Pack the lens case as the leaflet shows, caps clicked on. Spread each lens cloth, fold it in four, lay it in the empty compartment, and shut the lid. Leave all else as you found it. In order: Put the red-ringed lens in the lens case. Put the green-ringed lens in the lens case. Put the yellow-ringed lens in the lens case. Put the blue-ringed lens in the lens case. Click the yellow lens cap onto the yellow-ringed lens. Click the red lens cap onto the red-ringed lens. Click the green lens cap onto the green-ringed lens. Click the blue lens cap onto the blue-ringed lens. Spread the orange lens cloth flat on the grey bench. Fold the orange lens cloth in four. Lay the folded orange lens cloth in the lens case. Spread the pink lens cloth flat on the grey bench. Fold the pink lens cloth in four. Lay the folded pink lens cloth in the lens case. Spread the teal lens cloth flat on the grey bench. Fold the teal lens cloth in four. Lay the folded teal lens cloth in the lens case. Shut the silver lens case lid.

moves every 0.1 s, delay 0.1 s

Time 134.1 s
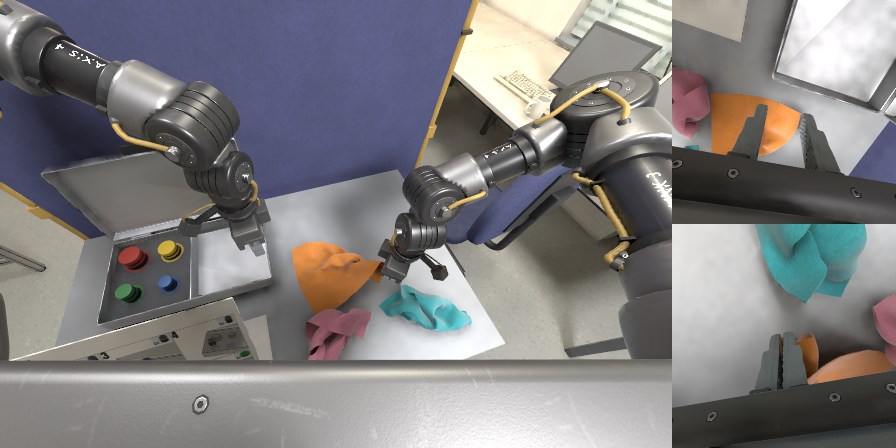C555 R533653318489599505458500409002e591552329 L457621320499600500463500593036e407518325 E500556

R507499524500489497500
R508500525500489497500e500492500
R508500525499489497500e498491501
R507500525499489497500e495491502
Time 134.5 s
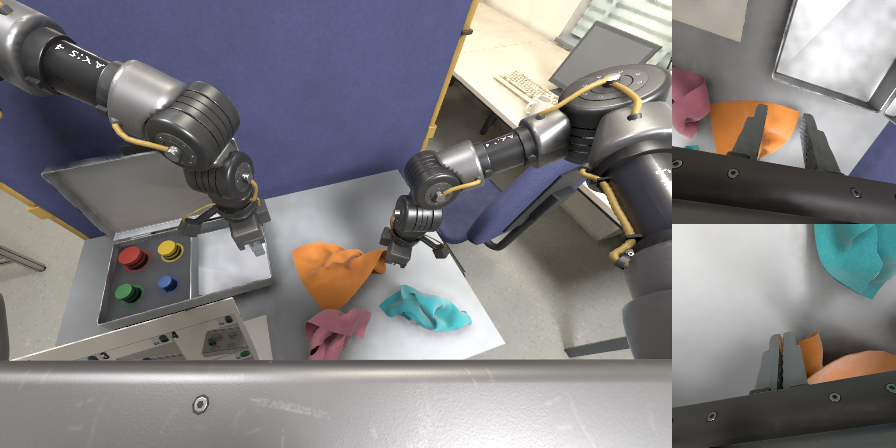C555 R537654328493600503473501404002e592549329 L457621320499600500463500593036e407519325 E500556

R507501525499489497500
R507500525500489497500
R508500523500489497500
R507500521500490497500
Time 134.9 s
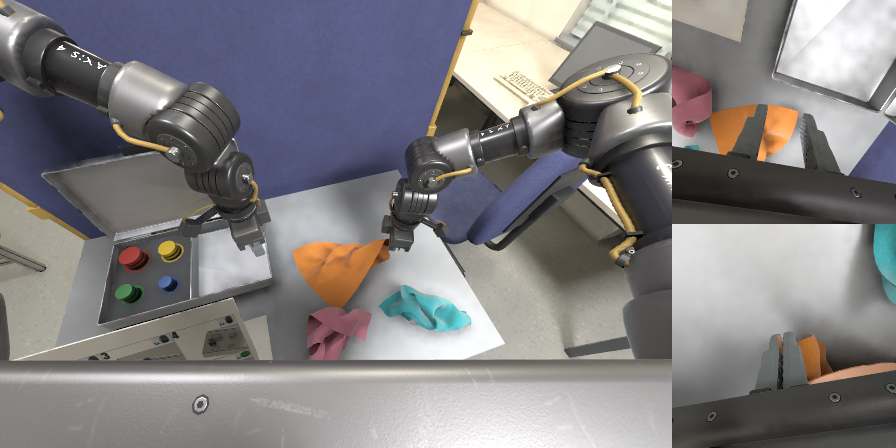C555 R539654338497600501488500401002e590547330 L457621320499600500463500593036e407518325 E500556

R506500517500492497500
R504500512500494498500
R503499508
hold
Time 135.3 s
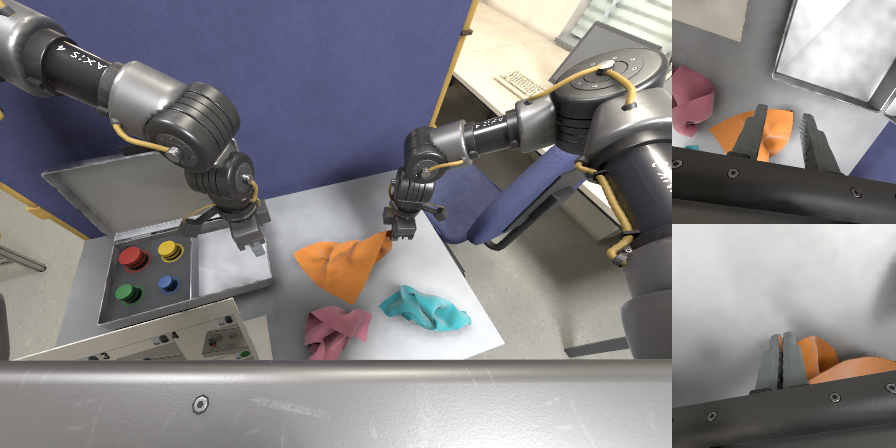C555 R542654344500600500498500400002e588546330 L457621320499600500463500593036e407518325 E500556

R501500501500499500500
hold
hold
hold
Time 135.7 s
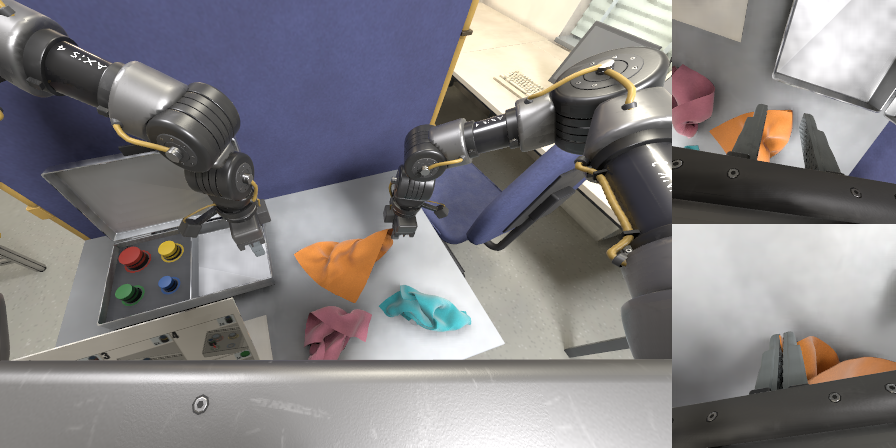C555 R542654345500600500499500400002e588546330 L457621320499600500463500593036e407518325 E500556

hold
R499500499
hold
R499500500
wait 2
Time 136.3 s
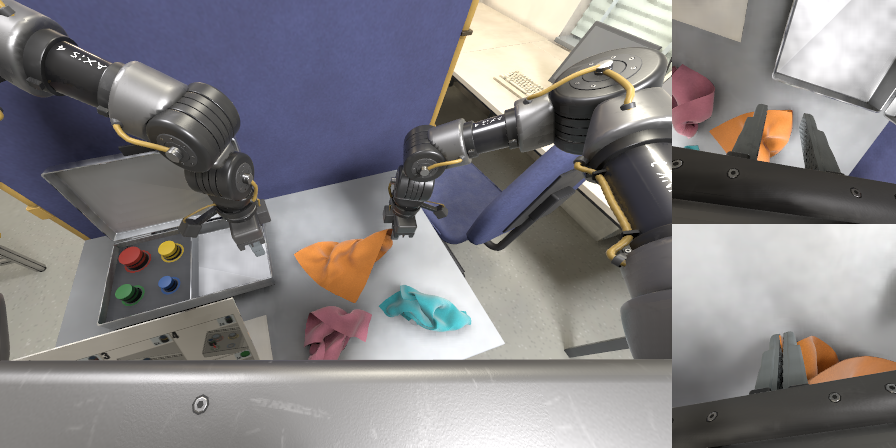C555 R542654345500600500499500400002e588546330 L457621320499600500463500593036e407518325 E500556

hold
L507503499500499500500
L514507497500498500500
L524512496500497500500
L530515495500496500500
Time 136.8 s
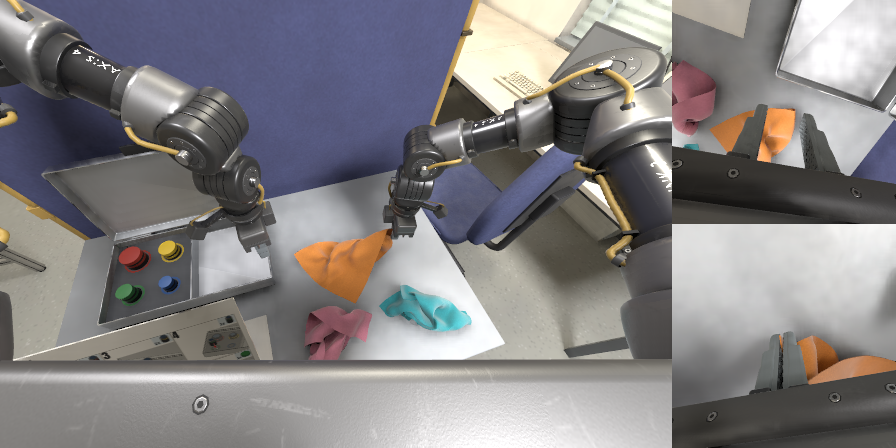C555 R542654345500600500499500400002e588547330 L461623319499600500462500592036e410520326 E500556

L534517494500495500500
L534517494500495499500e540514509
L534517494500495499500e537514508
L533517494500495500500
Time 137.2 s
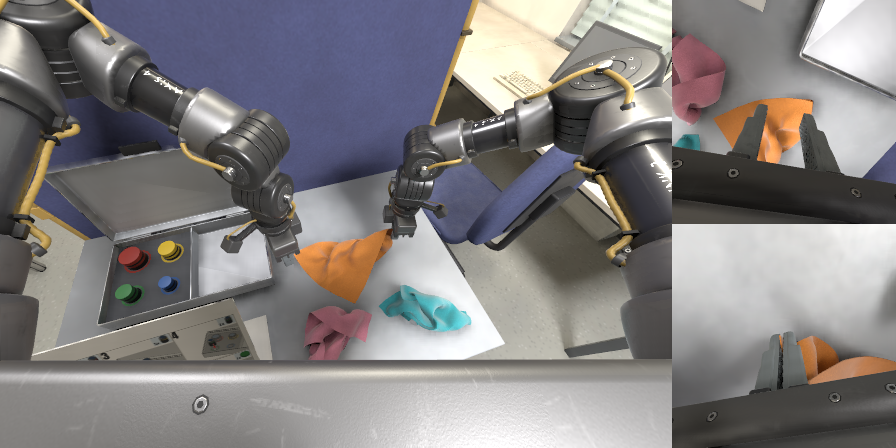C555 R542654344500600500499500400002e587546330 L473629317500600500456500590036e423525330 E500556

L533518494500495500500
L532519495501495500500
L532520494501494499500
L531521493500494499500
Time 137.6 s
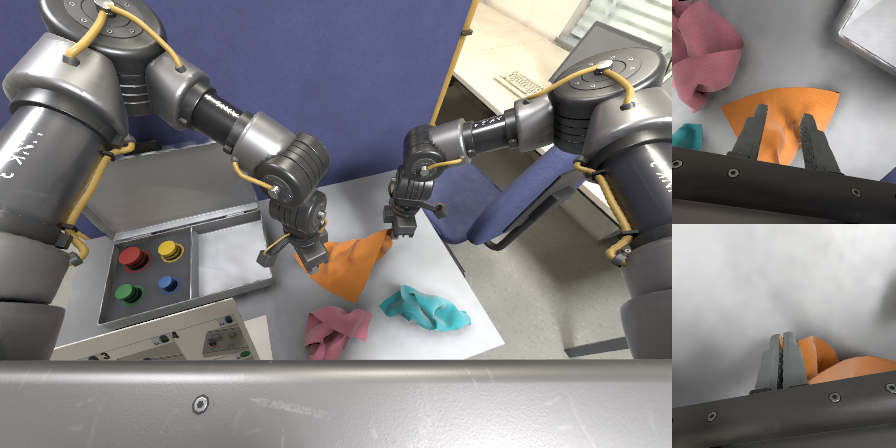C555 R542654345500600500499500400002e588546330 L486637315499600500450499586036e438532332 E500556

L529524493500494500500
L527526493500494500500e531524498
L526528492500493500500e529525497
Re501500500 L526528491500493499500e524532496
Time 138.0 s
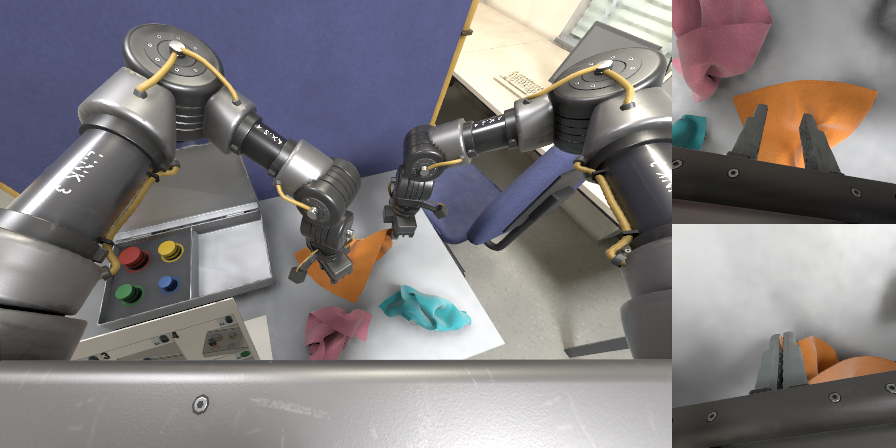C555 R542654345500600500499500400002e588546330 L498647312499600500441500581036e453543332 E500556

L525528491501493499500e519538496
L523525492501494500500e515539495
L518520494500495500500e513534494
L512514496500497500500e505525496
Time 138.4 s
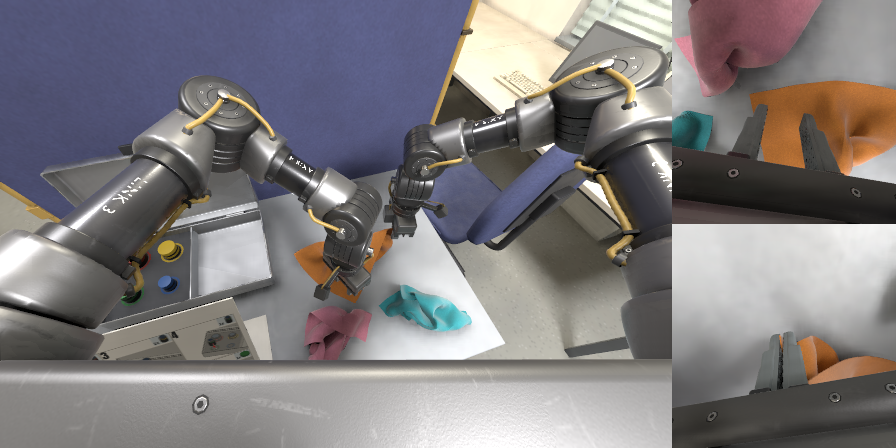C555 R542654345500600500499500400002e588546330 L507657308499600500435500576036e460558330 E500556

L506513498
L502514499
L500513500
L500512500
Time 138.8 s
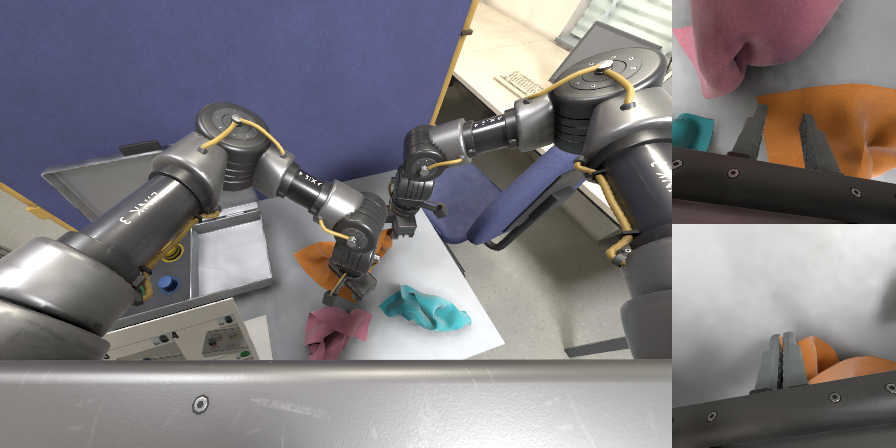C555 R542654345500600500499500400002e588546330 L509663308499600500434500575036e461564329 E500556

L500510500
L500508500500499500500
L499506499
L499504500
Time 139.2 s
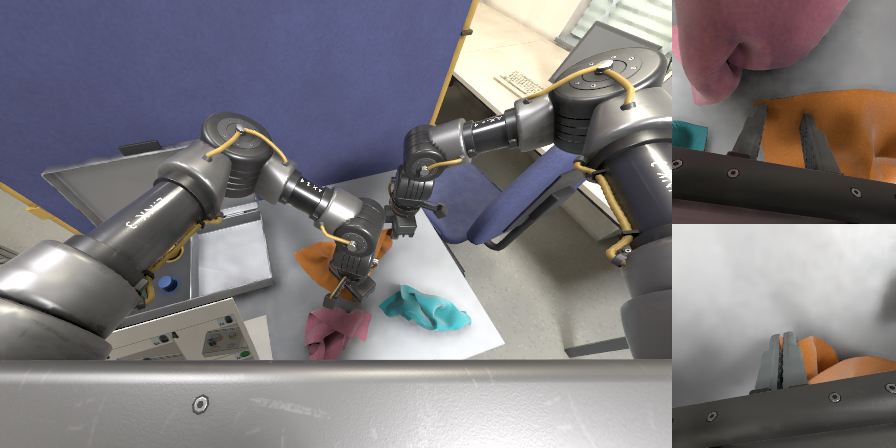C555 R542654345500600500499500400002e588546330 L509666308500600500433500575036e461566328 E500556

L499505500500500500497
R500500500
hold
L499504500500500500490
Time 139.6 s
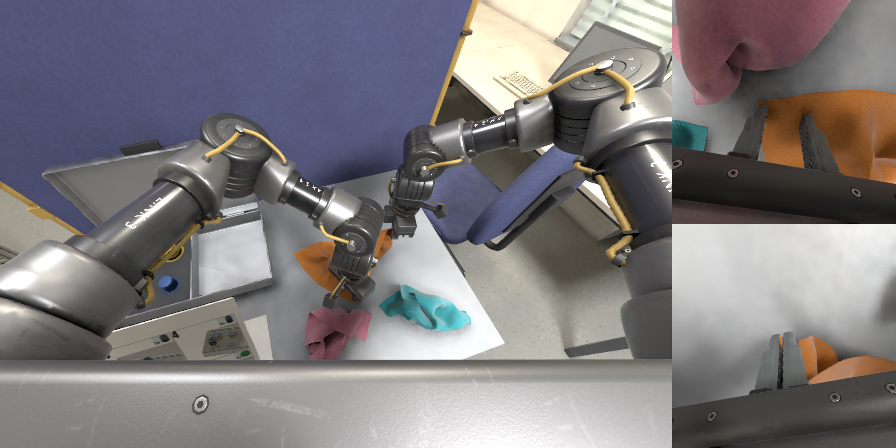C555 R542654345500600500499500400002e588547330 L509666308500600500434500575033e460566329 E500556

hold
L499505500500500501509
hold
hold
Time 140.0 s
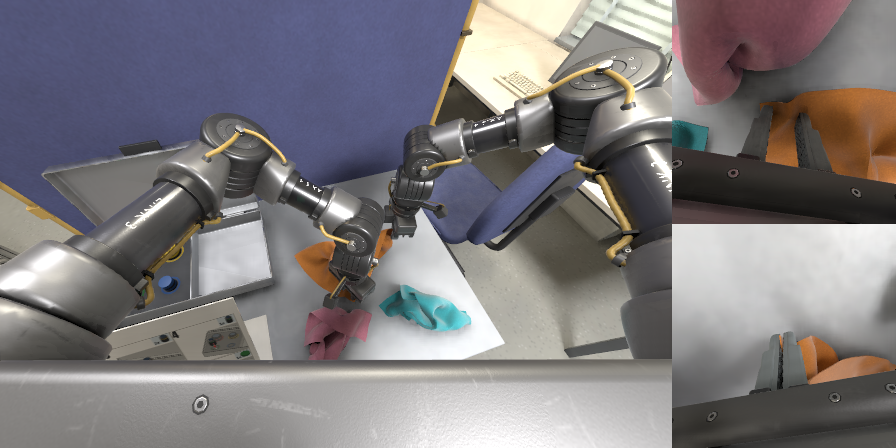C555 R542654345500600500499500400002e588546330 L509666308500600500434500575034e461566329 E500556

L499505500500500500500
hold
hold
L499504500500500500493
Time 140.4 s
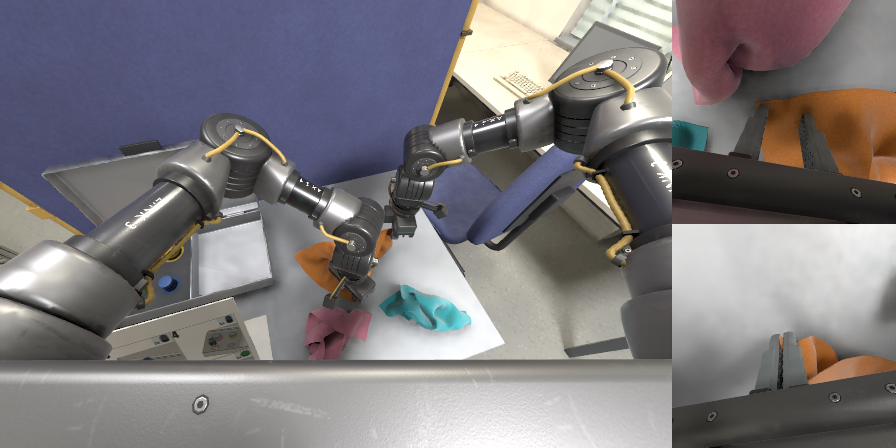C555 R542654345500600500499500400002e588546330 L509666308500600500434500575034e460566329 E500556

L499503500500500500490
L499503501500500501491
hold
hold
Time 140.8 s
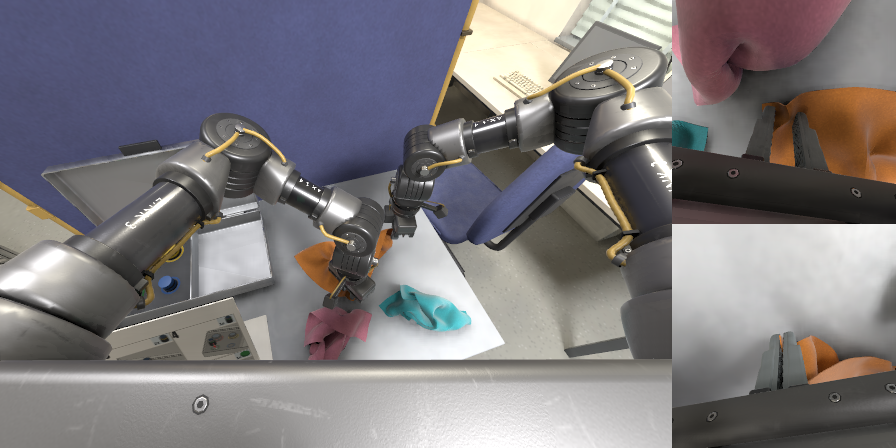C555 R542654345500600500499500400002e588546330 L509666308500600500434500575020e461566328 E500556

L499503500501500500495
hold
L499503501500500500494
hold
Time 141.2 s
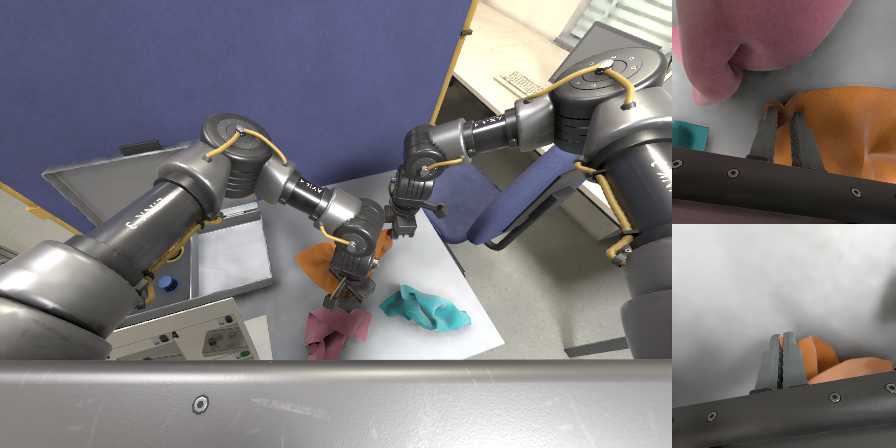C555 R542654345500600500499500400002e588546330 L509666308500600500434500575010e460566328 E500556

L499503501500500500497
hold
L499503500500500501495
hold
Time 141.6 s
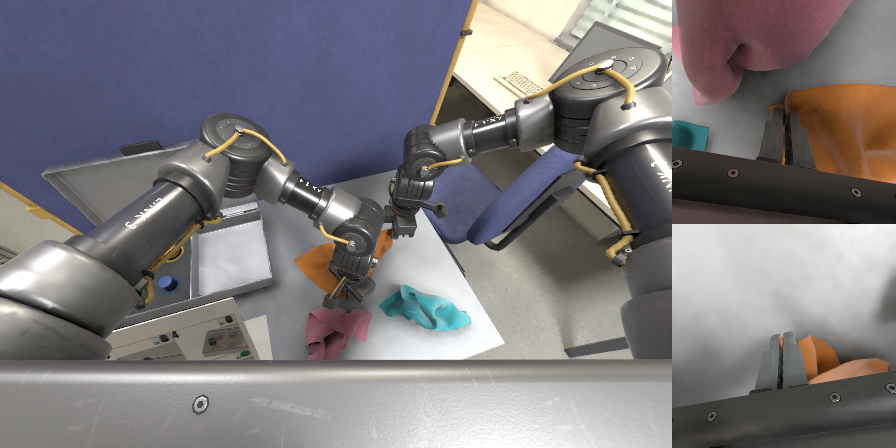C555 R542654345500600500499500400002e588546330 L509666308500600500434500575003e460566329 E500556

hold
hold
R499497500 L497498502500501500500
R497493500 L494492504500502500500
R495489500 L491483507500504500500
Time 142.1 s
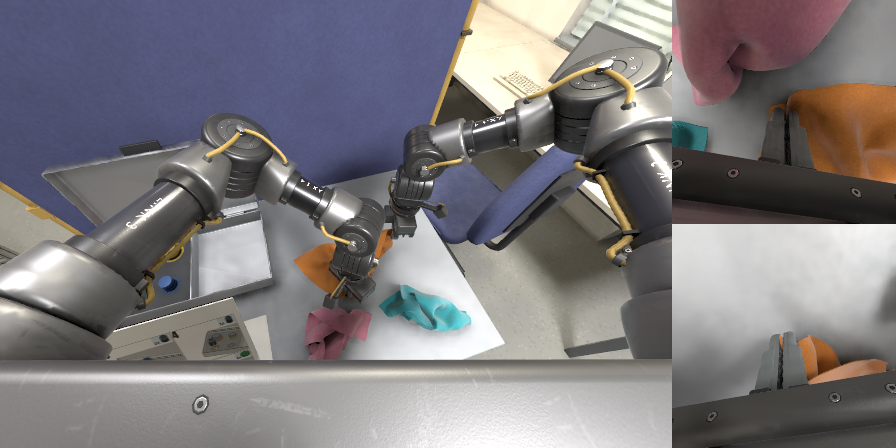C555 R541653344500600500499500400002e587546330 L508665308499600500434500575002e459565329 E500556

R494486499 L489475508500505500500
R494484498 L487472510500505500500e486472507
R495483497 L486471510500506500500
R494482499 L487472511500506500500
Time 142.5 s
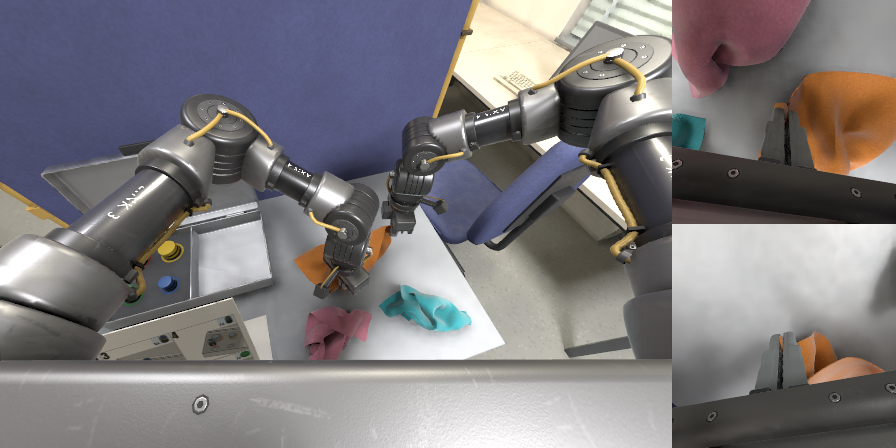C555 R540648344500600500499500400002e587543330 L505657311500600500438500579002e456559331 E500556

R494481501500498500500 L487473512500506500500
R494479503499496500500e495480499 L487475514500506500500
R493477504499494500500e493480499 L487475516500507500500
R492475505500493500500 L487476517500507500500
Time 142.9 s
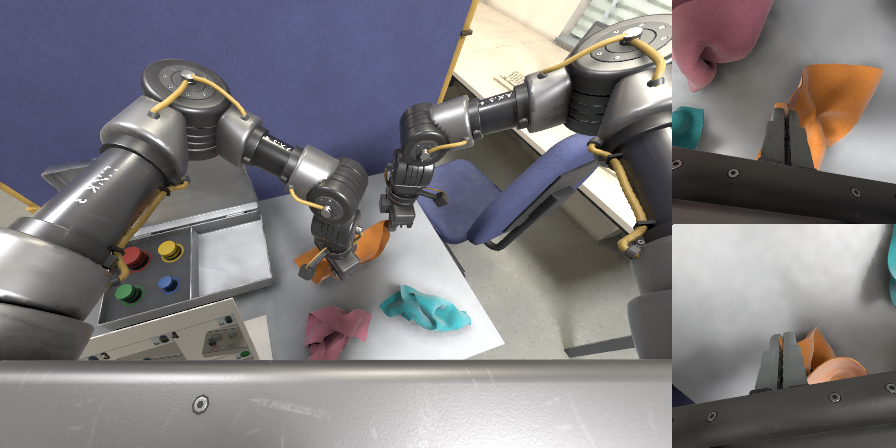C555 R537640345500600500503500400002e585535330 L499645317500600500446500584002e447547333 E500556

R492475505500493500500 L487476517500507501500
R493475506500493500500 L487476517500507501500
R493475507500493500500 L488476517500508500500
R493475507500493500500 L488476517499508500500
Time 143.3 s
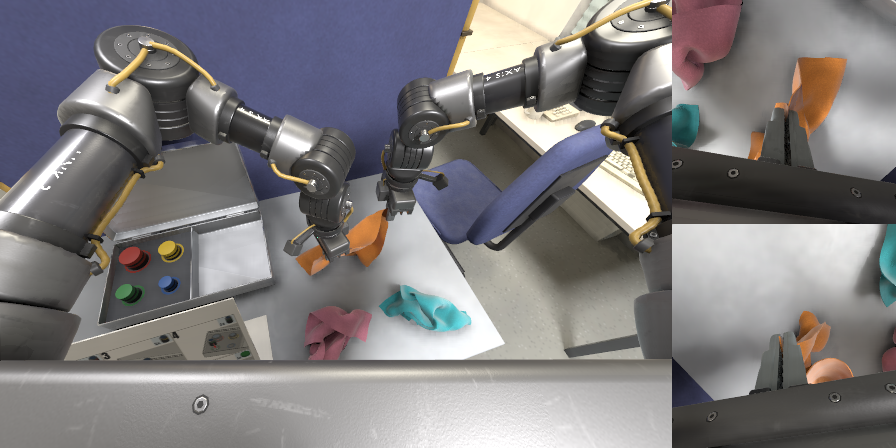C555 R534630347500600500512500401002e583528329 L494636323499600501454499589002e440539333 E500556

R492475507500493500500 L487475518500508500500
R492475507500493500500 L487475517500507500500
R493475506500493500500 L487475517500507500500e484478496
R493476507500493500500 L488477517500507500500e487478495
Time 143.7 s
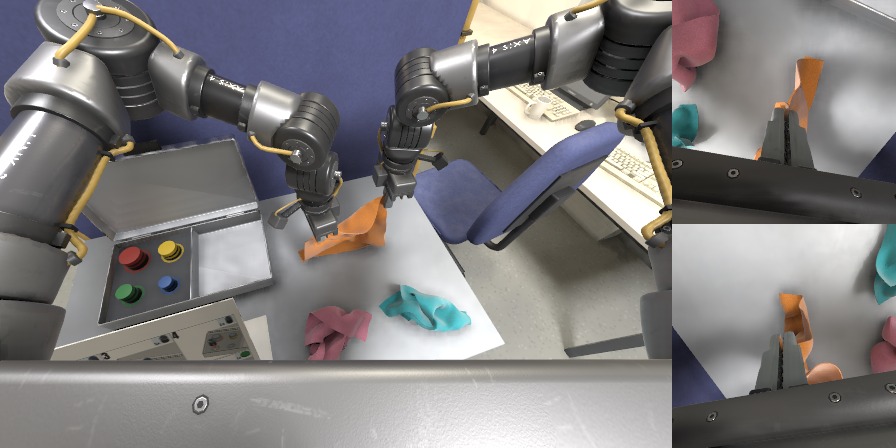C555 R532622349500600500520500402002e582523328 L490628329500600500463500593002e435533332 E500556

R492477509500494500500e489482496 L488479519500507500500
R491480514500496500500 L488483521500505500500
R491484518 L488486525
R491488522 L488489527
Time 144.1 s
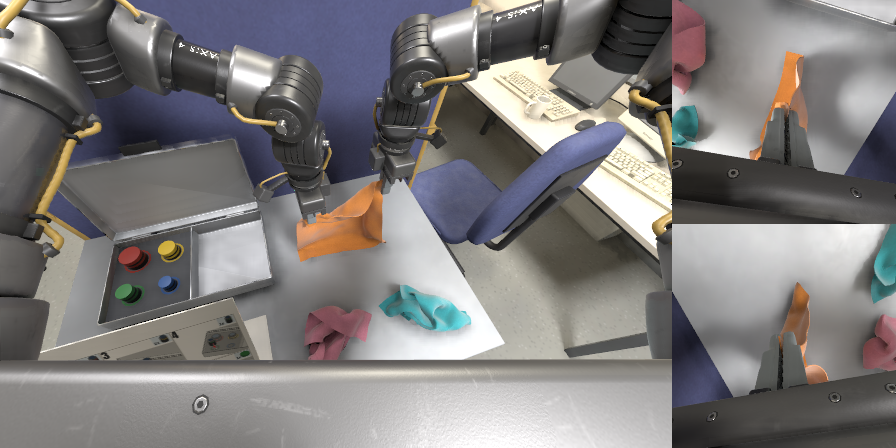C555 R528613353500600500528500404002e578517327 L485619337500600500471500596002e430525331 E500556

R491490525 L488491529
R491490526 L488492529
R490490525 L488493528
R492492519 L490494522
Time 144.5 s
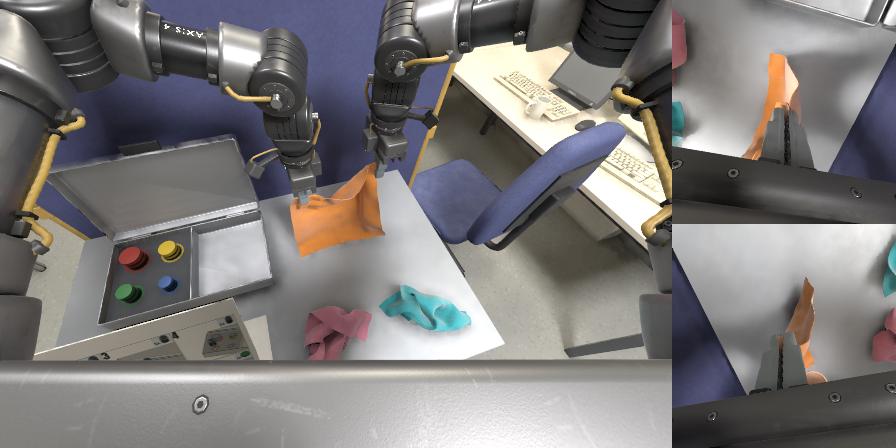C555 R525608363500600499528499404002e569516327 L480615349500600500471500596002e426523330 E500556

R494495512 L493496514
R498498505 L497497507
R500499502
hold
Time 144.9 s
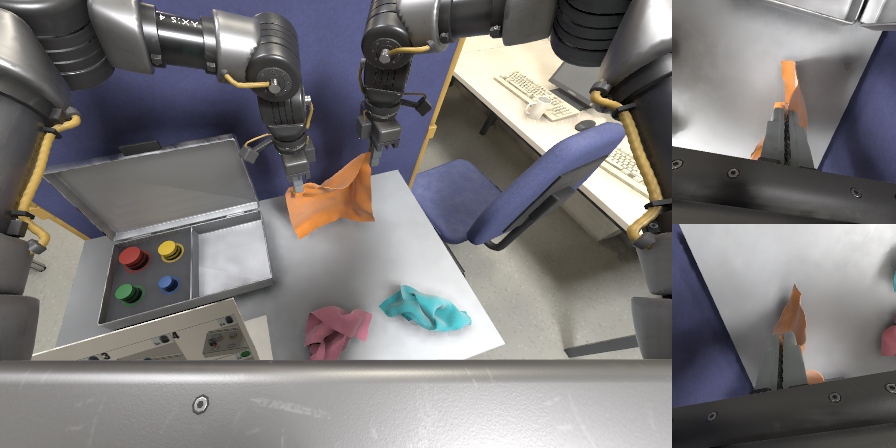C555 R523606368500600500528500404002e566516327 L478614354500600500471500596002e426522330 E500556

hold
hold
hold
hold
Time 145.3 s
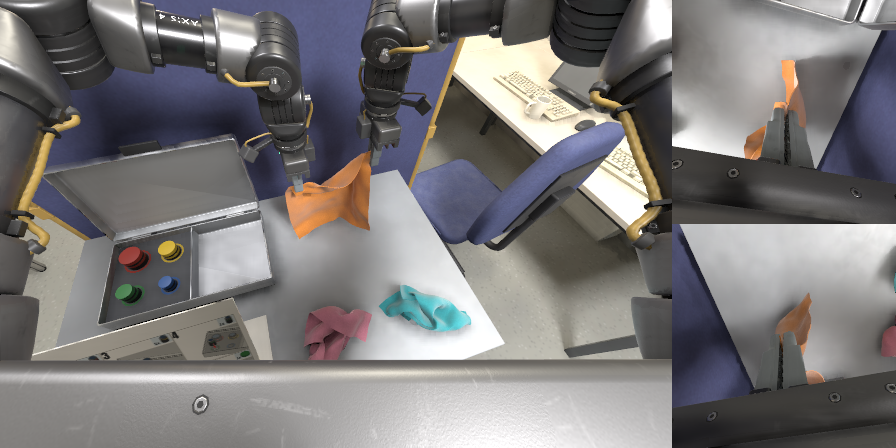C555 R523606368500600500528500404002e566516327 L478614354500600500471500596002e426522330 E500556

hold
hold
hold
hold
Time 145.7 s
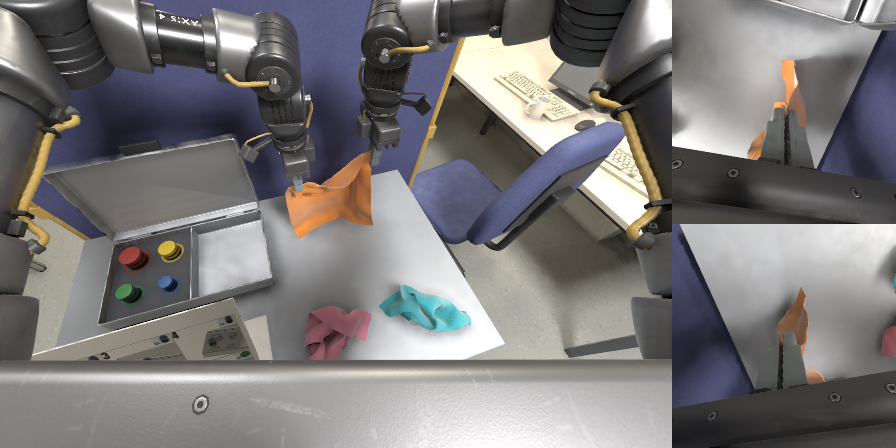C555 R523606368500600500528500404002e566516327 L478614354500600500471500596002e426522330 E500556

hold
hold
hold
hold
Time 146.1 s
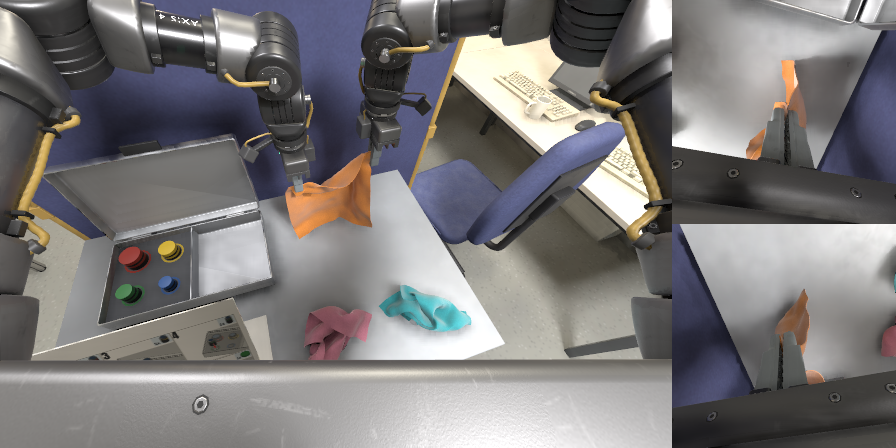C555 R523606368500600500528500404002e566516327 L478614354500600500471500596002e426522330 E500556

hold
hold
hold
hold
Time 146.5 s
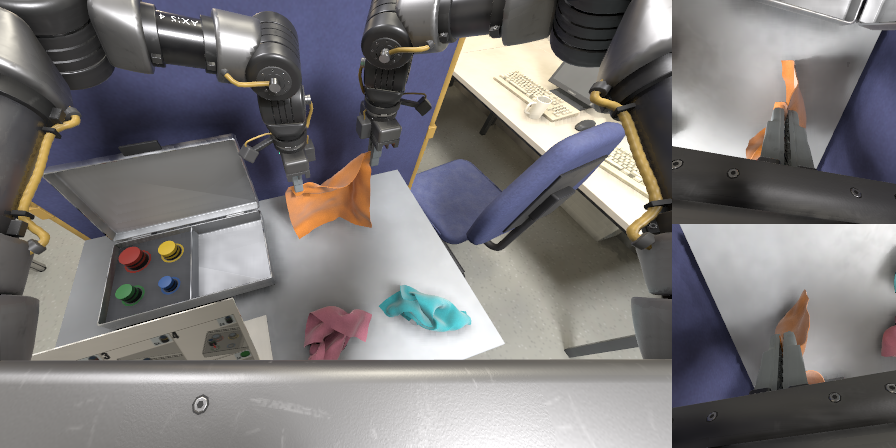C555 R523606368500600500528500404002e566516327 L478614354500600500471500596002e426522330 E500556

hold
hold
R499499504 L498499504
R498499510 L496497509
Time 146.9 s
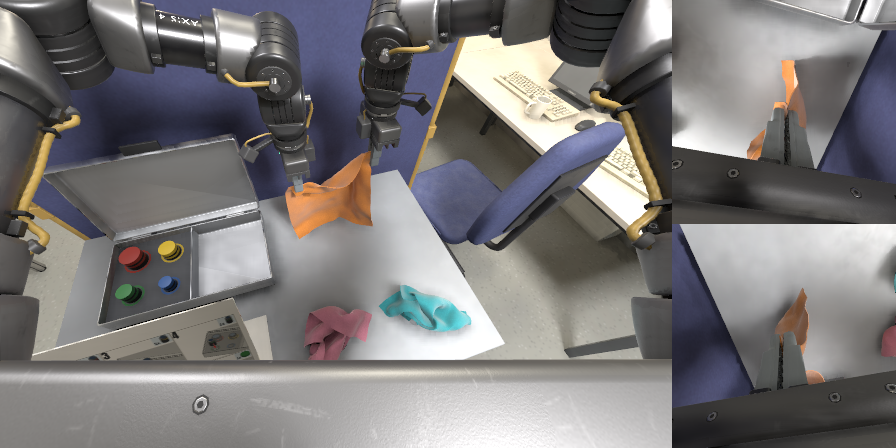C555 R523606368500600500528500404002e566516327 L478614354500600500471500596002e426522330 E500556

R497499517 L494494516
R496499521 L492492521
R496499524 L491491524
R496499525 L491491524
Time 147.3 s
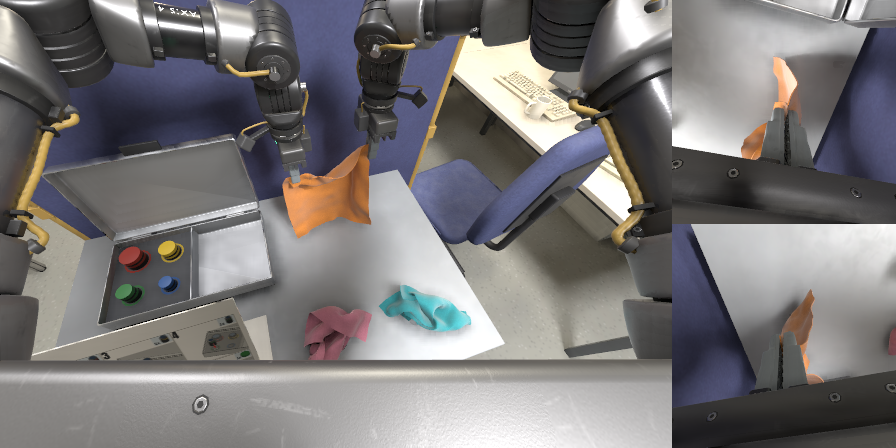C555 R522606376500600499528499404002e559518328 L475611362500600500471500596002e427521329 E500556

R497499525 L491492523e508494499
R497498524 L491492522
R497499519 L493493517
R498499513 L496495511
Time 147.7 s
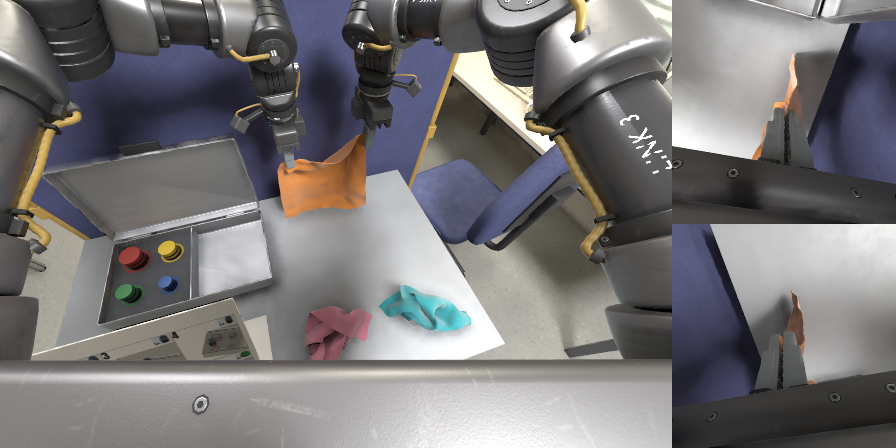C555 R520605385500600499528499404002e548523328 L472608370500600500471500596002e429519329 E500556

R499499507 L498498505
hold
hold
hold
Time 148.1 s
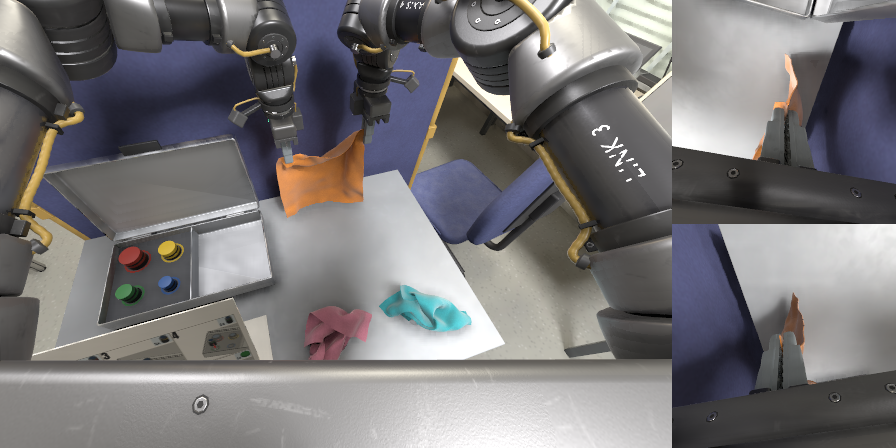C555 R520605387500600500528500404002e546524328 L471607372500600500471500596002e430519329 E500556

hold
hold
hold
hold
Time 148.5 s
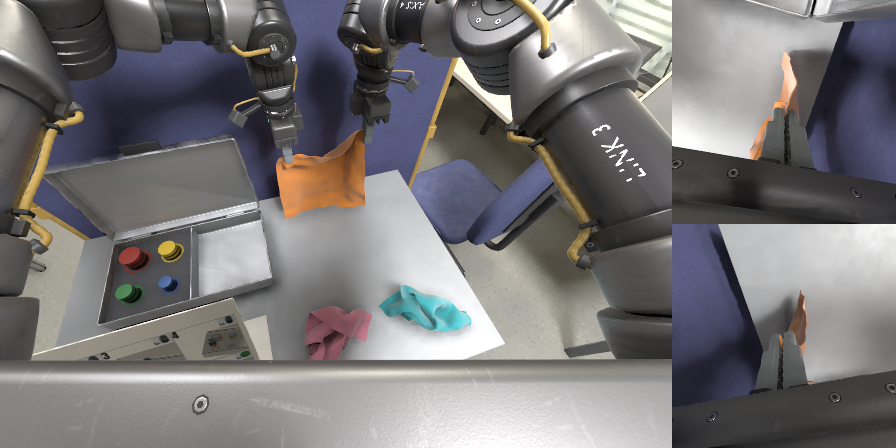C555 R520605387500600500528500404002e546524328 L471607372500600500471500596002e430519329 E500556

hold
hold
hold
hold
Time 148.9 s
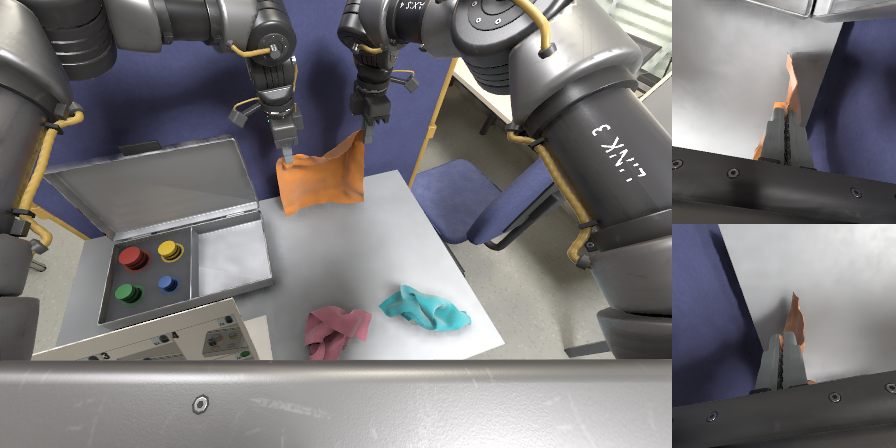C555 R520605387500600500528500404002e546524328 L471607372500600500471500596002e430519329 E500556

hold
hold
hold
hold
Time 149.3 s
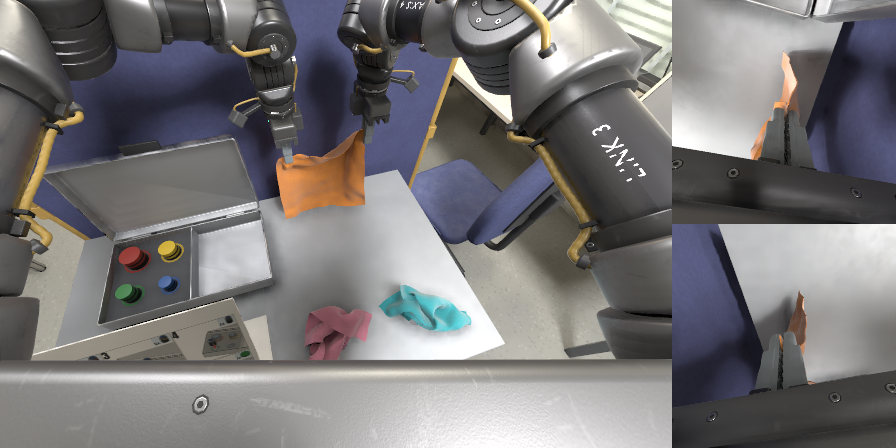C555 R520605387500600500528500404002e546524328 L471607372500600500471500596002e430519329 E500556

hold
hold
hold
hold
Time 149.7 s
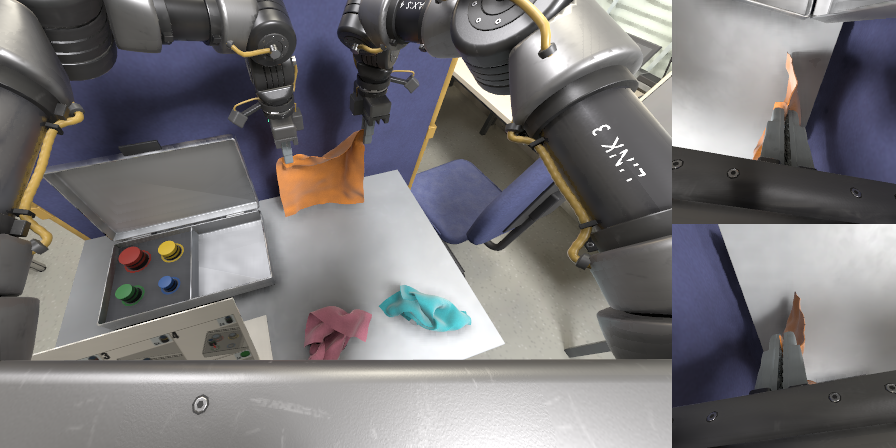C555 R520605387500600500528500404002e546524328 L471607372500600500471500596002e430519329 E500556

hold
hold
hold
hold
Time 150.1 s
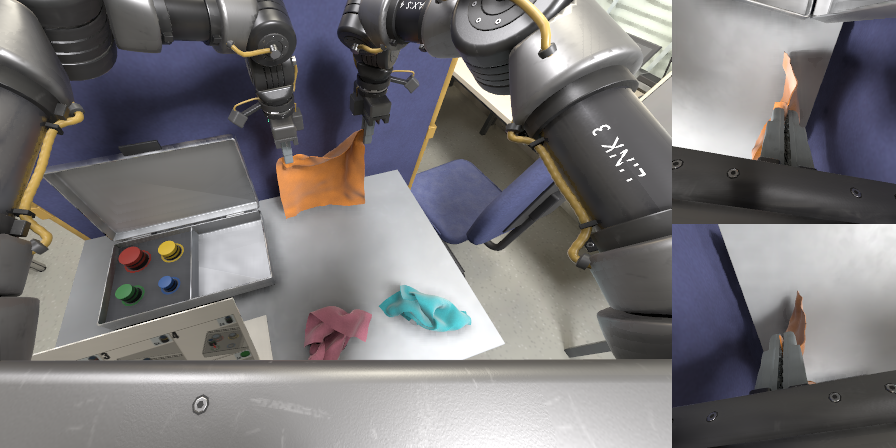C555 R520605387500600500528500404002e546524328 L471607372500600500471500596002e430519329 E500556

hold
hold
hold
hold
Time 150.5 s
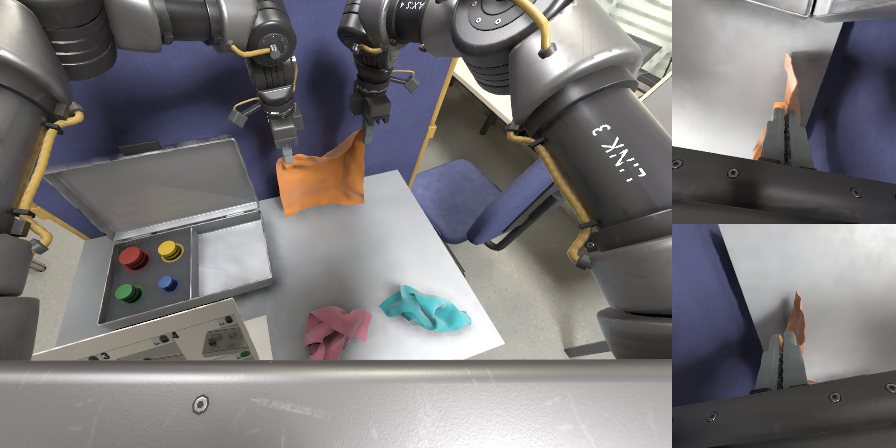C555 R520605387500600500528500404002e546524328 L471607372500600500471500596002e430519329 E500556

hold
R502504494 L502503495
R504509489 L504507489
R507514482 L506512481
R508517476 L508515476
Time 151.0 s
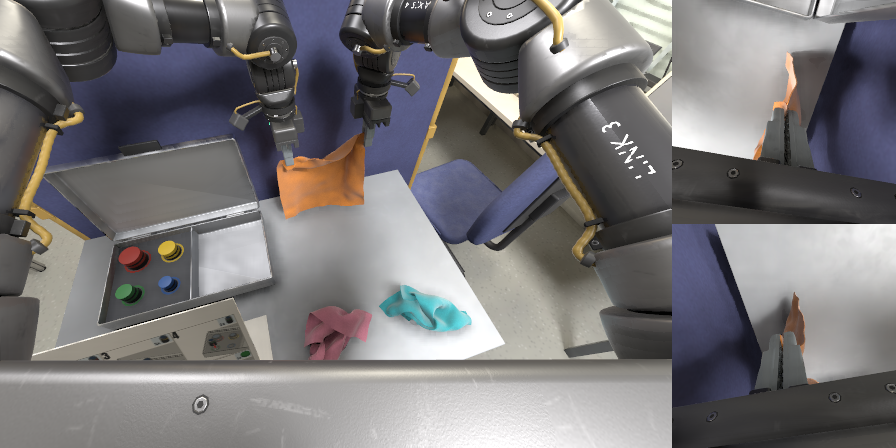C555 R521607385500600500528500404002e549523328 L472609370500600500471500596002e429520329 E500556

R508519473 L508518473
R508520472 L508519473
R507522474502499500500 L508521476501500500500
R507523475503499501500 L508522478502500501500
